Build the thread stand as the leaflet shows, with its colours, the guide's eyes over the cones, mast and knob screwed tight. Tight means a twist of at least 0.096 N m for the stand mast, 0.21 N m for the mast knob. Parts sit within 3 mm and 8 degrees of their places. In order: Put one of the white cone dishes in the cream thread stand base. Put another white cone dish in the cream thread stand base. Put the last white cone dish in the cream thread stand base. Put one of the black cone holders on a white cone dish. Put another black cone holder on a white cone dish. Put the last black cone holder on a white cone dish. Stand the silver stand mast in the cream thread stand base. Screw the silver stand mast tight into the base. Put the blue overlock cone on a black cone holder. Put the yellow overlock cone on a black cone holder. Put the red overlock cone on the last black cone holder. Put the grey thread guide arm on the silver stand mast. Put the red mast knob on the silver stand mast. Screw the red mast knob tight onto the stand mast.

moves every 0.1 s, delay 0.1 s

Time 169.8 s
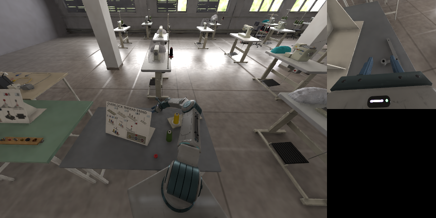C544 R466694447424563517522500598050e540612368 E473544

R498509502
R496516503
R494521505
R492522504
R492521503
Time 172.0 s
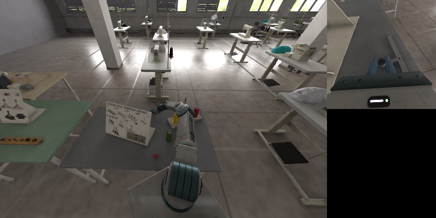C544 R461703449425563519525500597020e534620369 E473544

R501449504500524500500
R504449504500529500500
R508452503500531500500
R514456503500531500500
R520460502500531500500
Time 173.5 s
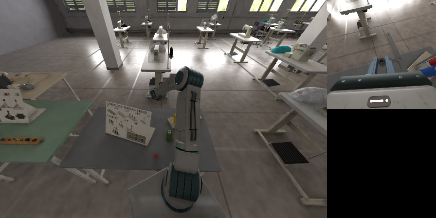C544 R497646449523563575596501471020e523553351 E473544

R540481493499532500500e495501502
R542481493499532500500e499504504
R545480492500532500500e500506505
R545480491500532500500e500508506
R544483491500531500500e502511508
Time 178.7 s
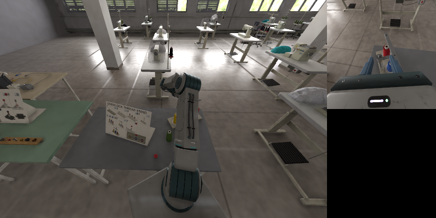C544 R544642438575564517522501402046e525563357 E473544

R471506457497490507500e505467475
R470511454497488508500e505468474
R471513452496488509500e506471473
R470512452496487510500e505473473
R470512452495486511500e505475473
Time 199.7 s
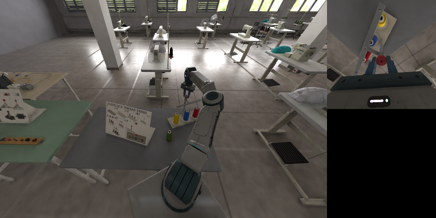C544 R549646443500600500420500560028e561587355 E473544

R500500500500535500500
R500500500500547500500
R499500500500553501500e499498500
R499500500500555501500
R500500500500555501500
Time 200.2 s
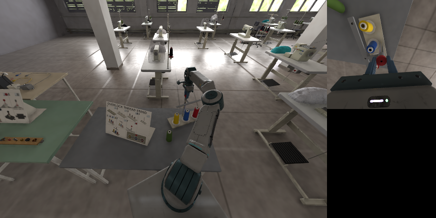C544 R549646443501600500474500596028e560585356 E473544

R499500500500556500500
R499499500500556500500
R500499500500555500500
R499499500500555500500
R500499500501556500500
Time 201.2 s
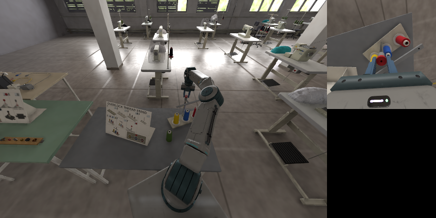C544 R549646443500600500598499480028e556579356 E473544

R500499501500556500500
R500499501500555500500
R500499500501555500500
R500499500501556500500
R500499500500556500500e497497500
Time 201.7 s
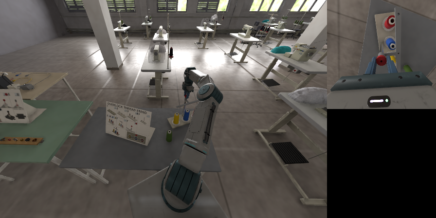C544 R549646442500600500525500403028e554576355 E473544

R500499501500555500500
R500499500501555500500
R500499500501551500500
R500499500501542500500
R500499500501528500500
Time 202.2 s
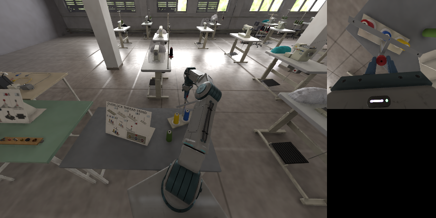C544 R549647443500600500434500425028e551574356 E473544

R500499500500513500500
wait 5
R500498499
hold
hold
R500498500500500500514
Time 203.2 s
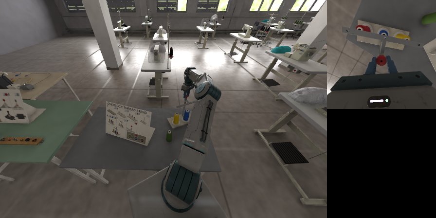C544 R549647442500600500422500438028e550573356 E473544

hold
hold
hold
R500501499500493500500
R500501499500480500500
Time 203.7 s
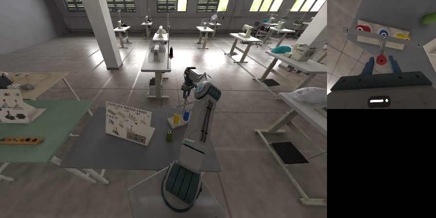C544 R549646443500600500422500438042e550573356 E473544

R500500500500465500500
R500500500500454500500
R500500500500447500500
R500500499501445500500
R500500500501445500500
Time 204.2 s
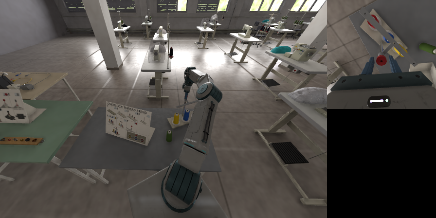C544 R549646442500600500477500403042e552575356 E473544

R500500500500445499500
R500500500500444499500
R499500500500444500500
R500500500500445500500
R501500500500445500500
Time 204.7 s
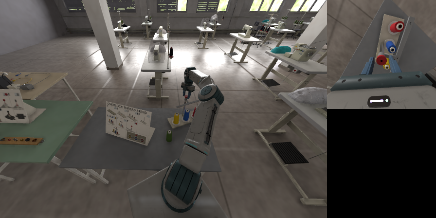C544 R549646442500600500563500423042e556578355 E473544

R500500500500445500500
R500500500500445500500
R500500500500444500500
R500500500500444500500
R500500500500445500500
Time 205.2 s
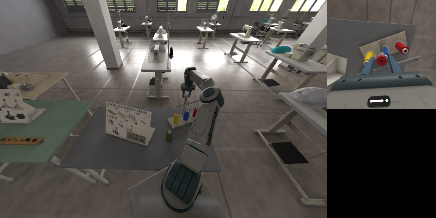C544 R549646443500600500597500523042e558581355 E473544

R500501500500445500500
R500500500500445500500
R499500499500445500500
R500500499500444500500
R500500500500444500500
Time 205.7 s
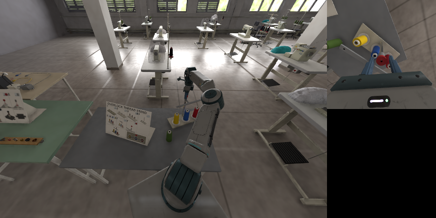C544 R549646442500600500532500595042e560584355 E473544

R500500501500445500500
R500500500500445500500
R500500500500449500500
R500500500500458499500
R500500500500472500500
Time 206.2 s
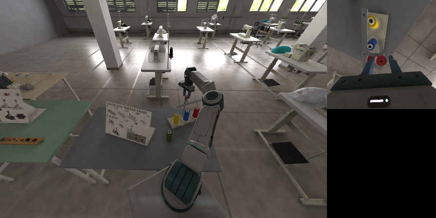C544 R549646443500600500444500583042e561587355 E473544

R500500499500487500500
hold
hold
R499500500500500500460
R499500500500500500460
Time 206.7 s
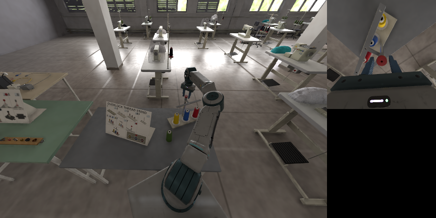C544 R549647442500600500420500559042e562587355 E473544

R500500500500500500460
hold
R500500500500508500500
R500500500500521500500
R500500500500535500500
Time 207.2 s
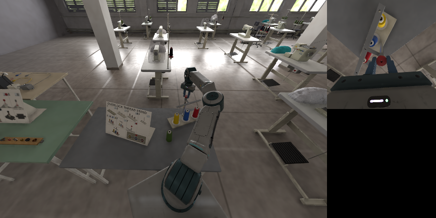C544 R549647442500600500422500563028e561587355 E473544

R500500500500546500500
R500500500500553500500
R500500500500555500500
R500500500500555500500
R500499500500555500500e499498499
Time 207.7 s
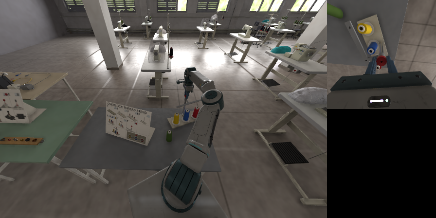C544 R549647443500600500494500600028e560585355 E473544

R500499500500556500500
R500499500500556500500
R500499499500555500500
R500499499500555500500
R500499499500556500500
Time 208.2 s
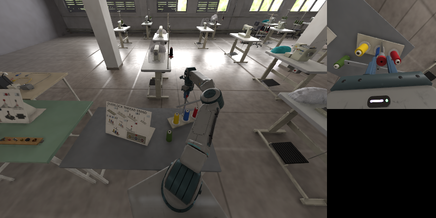C544 R549647443500600500582500558028e559583355 E473544

R500499499500556500500
R500499499500555500500
R499499499500555500500
R499499499500556500500
R499499499501556501500
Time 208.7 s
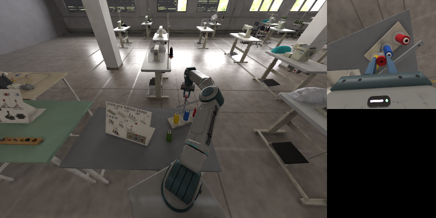C544 R549647442501600500592499461028e556579355 E473544

R499499499501555501500
R499499500500555501500
R499499500500556501500
R499499500500556500500
R499499500500555500500
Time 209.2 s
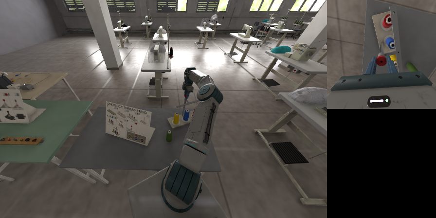C544 R549647443500600500525500403028e554576355 E473544

R499499500500555500500
R499499500501550500500
R499499500501542500500
R499499500500529500500
R499499500500513500500
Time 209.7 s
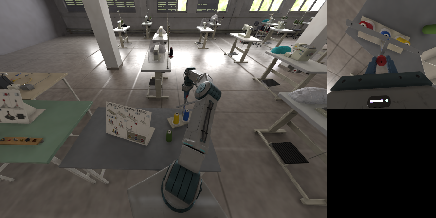C544 R549647442500600500429500429028e550573356 E473544

R499499500501503500500
hold
hold
hold
R499499500500500500515
hold
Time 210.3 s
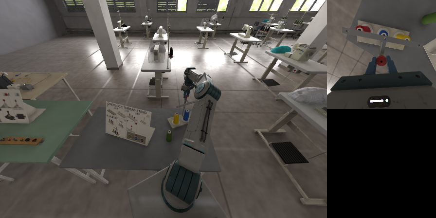C544 R549647442500600500421500438028e550573356 E473544

hold
hold
hold
R501500500
R501500500500492500500
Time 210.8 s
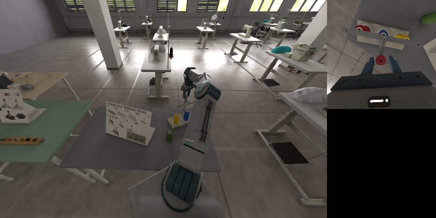C544 R549646443500600500421500438043e550573356 E473544

R500500500500479500500
R500500500500465500500
R501500500500454500500
R501500499500448500500
R501500499501445500500
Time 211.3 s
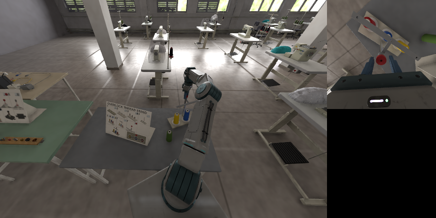C544 R549646443500600500458500409043e551574356 E473544

R500500500501444500500
R500500500500445499500
R500500500500445499500
R500500500500444500500
R500500500500444500500
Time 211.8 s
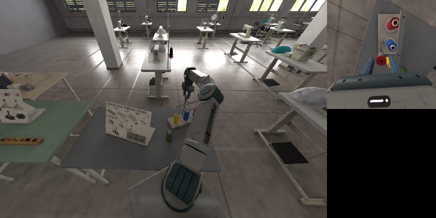C544 R549646442500600500555500416043e555577355 E473544

R500501500500445500500
R500500500500445500500
R500500500500445500500
R500500500500445500500
R500500500500445500500
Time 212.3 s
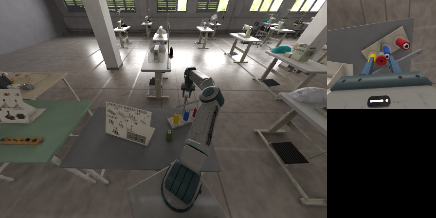C544 R549647443500600500600500503043e558580355 E473544

R500500499500444500500
R500500499500444500500
R500500500500445500500
R500500500500445500500
R500500500500445500500
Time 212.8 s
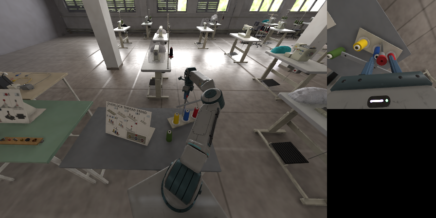C544 R549647442500600500550500587043e560583355 E473544

R500500500500445500500
R501500500500444500500
R500500500500444500500
R500500499500450500500
R500501499500458500500
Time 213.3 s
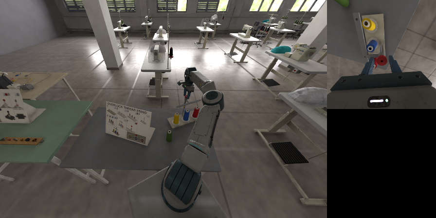C544 R549647442500600500452500588043e561586355 E473544

R500500500500472500500
R500500500500487500500
hold
R500500500
R500500500500500500460
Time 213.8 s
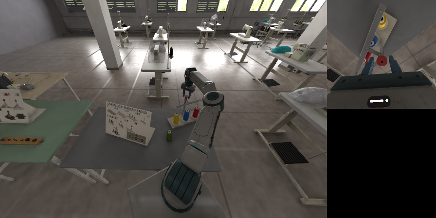C544 R549647442500600500420500559043e562587355 E473544

R499500500500500500460
R500500500500500500460
R501499499500501499490
R501499499500508499490
R501499500500520500490
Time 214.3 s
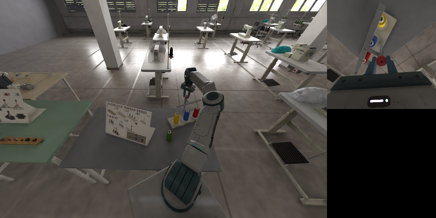C544 R549647442500600500420500561028e562587355 E473544

R501499500500534500500e500500500
R500499499500547500500
R501499499500554500500
R501499499500555500500
R501499499500556500500
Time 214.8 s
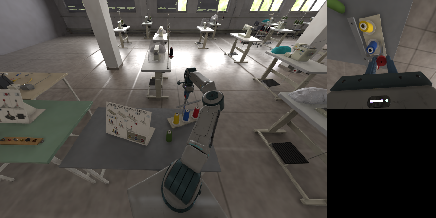C544 R549647442500600500483500599028e561586355 E473544

R501499499500556500500
R501499499500556500500
R501499499500556500500
R501499499500555500500
R500499499500555500500
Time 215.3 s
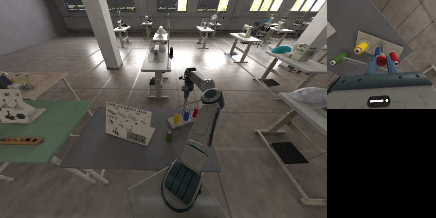C544 R549647442500600500575500566028e560583355 E473544

R500499499500556500500
R500499499500556500500
R500499498500556500500
R500499498500556500500
R500499498500555500500
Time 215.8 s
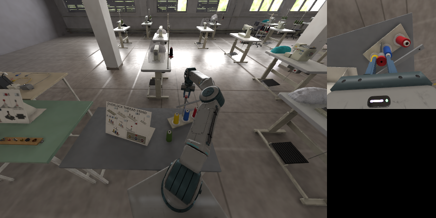C544 R549647442500600500595500470028e557580355 E473544

R500499499500555500500
R500499499500556500500
R500499499500556500500
R500499499500555501500
R500499499500555501500
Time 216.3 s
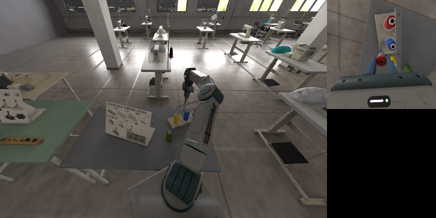C544 R549647442501600500525500403028e554576355 E473544

R500499499500556500500e496497500
R500499499500556500500
R500499499500551500500
R499499499500542500500
R500499500500528500500
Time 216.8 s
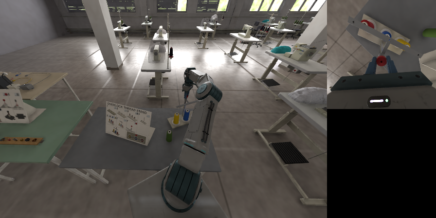C544 R549647442500600500434500425028e552574355 E473544

R500499500500513500500
hold
hold
R500499500500500500515
hold
